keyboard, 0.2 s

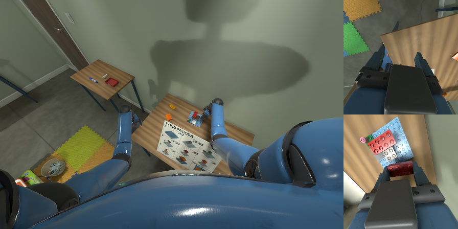R 283 856 517, -14 98 15, 71 0 71, 63. L -289 826 402, 0 100 -1, 85 0 53, 84. Base. Camera 1704, 0 85 53, 100 0 0

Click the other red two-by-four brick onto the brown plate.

R> a13 f1 w1 q8 x13
